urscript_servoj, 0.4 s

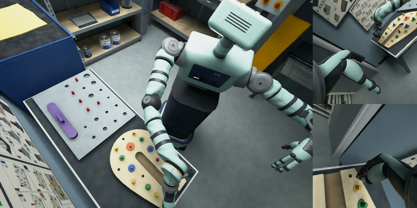R joints 85 16 -44 49 61 -77 52, 718 -2 94, -1 0 -100, 97 25 -1, 4, tips 13 30 104, 18 47 105, 4 47 105. L joints 50 79 8 119 131 -118 62, 459 307 322, 0 0 -100, -91 42 0, 81, tips 13 10 103, 18 -89 104, 3 -90 105. Torso joints 155. Base. Camera 743 -134 794, -54 -8 -84, -34 93 13
servoj([1.4903, 0.2820, -0.7706, 0.8593, 1.0676, -1.3438, 0.9050]) # right
rq_move(243) # right
set_thumb([0.013, 0.030, 0.104]) # right
set_index([0.018, 0.047, 0.105]) # right
set_middle([0.004, 0.047, 0.105]) # right
servoj([0.8772, 1.3855, 0.1432, 2.0854, 2.2777, -2.0586, 1.0736]) # left
rq_move(0) # left
set_thumb([0.013, 0.010, 0.103]) # left
set_index([0.018, -0.089, 0.104]) # left
set_middle([0.003, -0.090, 0.105]) # left
set_torso([0.155])
set_base([0.000, 0.000, 0.0000])

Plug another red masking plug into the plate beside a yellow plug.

servoj([1.4962, 0.2140, -0.7913, 0.7199, 1.0145, -1.2139, 0.8401]) # right
rq_move(255) # right
set_thumb([0.014, 0.038, 0.102]) # right
set_index([0.018, 0.041, 0.104]) # right
set_middle([0.004, 0.044, 0.104]) # right
set_base([0.000, 0.000, -0.0001])
